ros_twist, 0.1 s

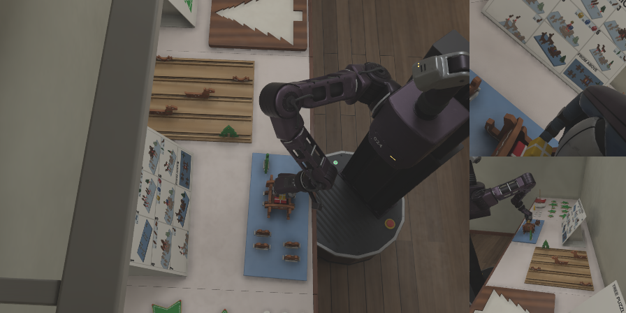R 413 -99 117, 1 0 -100, 73 -68 1, 10, tips 13 22 105, 13 52 106, 6 37 61, -8 34 54, -18 33 49. Base. Camera 783 137 1485, -22 -29 -93, -80 60 0

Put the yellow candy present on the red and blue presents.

twist: {linear: {x: 0.002, y: -0.002, z: -0.013}, angular: {x: 0.00, y: 0.00, z: 0.00}}
gripper: {position: 0.007}
thumb: {thumb_x: 0.000, thumb_y: 0.000, thumb_z: 0.000}
index: {index_x: 0.000, index_y: 0.010, index_z: 0.001}
middle: {middle_x: 0.000, middle_y: 0.000, middle_z: 0.000}
ring: {ring_x: 0.000, ring_y: 0.000, ring_z: 0.000}
little: {little_x: 0.000, little_y: 0.000, little_z: 0.000}
cmd_vel: {linear: {x: 0.000, y: 0.000}, angular: {z: 0.00}}
